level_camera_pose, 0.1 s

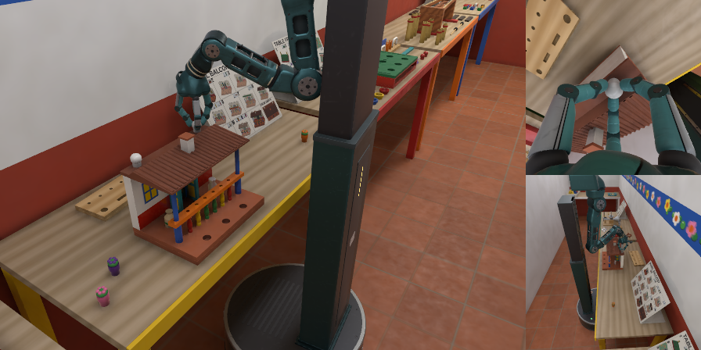R -195 537 1160, 0 100 0, 97 1 -25, 21, tips 0 -18 152, 17 10 151, -16 9 152. Base. Camera 774, 0 53 85, 100 0 0
R451634540500600500597501475021t500500500i500500500m500500500 B500500500

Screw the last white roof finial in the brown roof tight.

R452634540500600500597500475007t500525486i471483479m529483479
